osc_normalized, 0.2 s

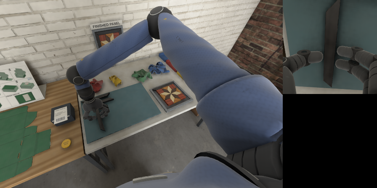R 622 115 835, 0 0 -100, 14 -99 0, 26, tips 0 -26 158, 15 24 160, -15 23 160. Camera 132 -27 1536, 63 -21 -74, -31 -95 0

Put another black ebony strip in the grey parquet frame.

[0.001, 0.000, -0.048, 0.000, 0.000, 0.000, 0.65, 0.000, 0.000, 0.000, 0.000, 0.000, 0.000, 0.000, 0.000, 0.000]
